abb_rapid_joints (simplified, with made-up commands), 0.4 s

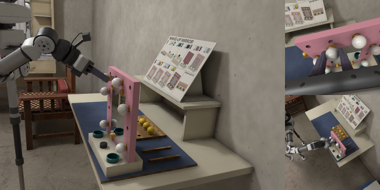R joints 88 85 -57 87 -70 72 -28, 749 -336 308, 75 38 -54, 46 -89 0, 32. Torso joints 548. Base. Camera 909 -1170 501, -2 96 -28, 100 4 7
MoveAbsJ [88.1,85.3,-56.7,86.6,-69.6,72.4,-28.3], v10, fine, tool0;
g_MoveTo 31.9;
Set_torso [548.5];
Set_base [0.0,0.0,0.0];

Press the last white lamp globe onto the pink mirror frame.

MoveAbsJ [87.6,85.4,-56.9,86.2,-69.8,72.2,-28.3], v10, fine, tool0;
g_MoveTo 22.5;
Set_base [0.0,-0.1,0.0];
